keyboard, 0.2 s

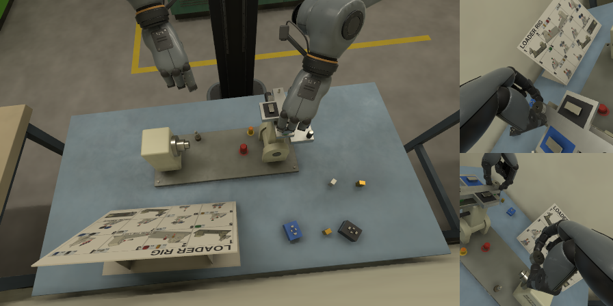R -133 431 374, 0 100 0, 35 0 -94, 10, tips 17 28 108, 25 63 109, 6 45 64, -14 43 56. L 114 474 279, 0 100 1, 41 -1 91, 9, tips 17 -28 123, 25 -62 125, 6 -45 63, -13 -42 57. Base. Camera 752, -5 92 40, 100 5 0

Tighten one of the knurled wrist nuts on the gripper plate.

R> x10 L> a1 r1 e14 x9
